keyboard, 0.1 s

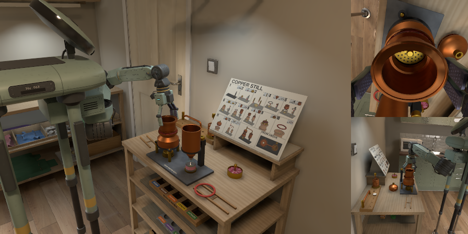R -40 502 1183, 14 99 -10, 60 0 80, 98. Base. Camera 715, 0 38 93, 100 0 0

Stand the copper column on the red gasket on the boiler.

> f2 x9
